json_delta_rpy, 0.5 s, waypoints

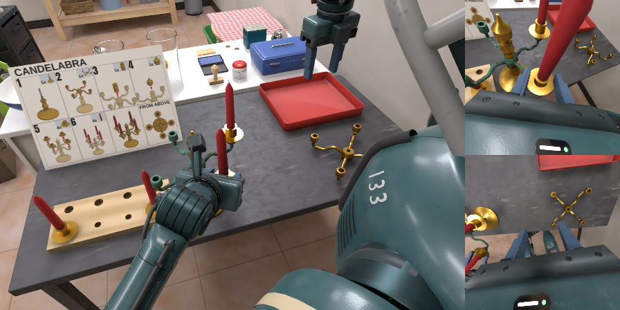R 390 -279 297, 0 0 -100, -34 -94 0, 60. L 385 42 191, 42 -70 -57, -86 -52 0, 46. Base. Camera 91 284 635, 52 -48 -71, -70 -72 -3

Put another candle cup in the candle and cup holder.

{"left": {"position": {"x": -0.1, "y": 0.2, "z": 0.0}, "grip": 0.34}}
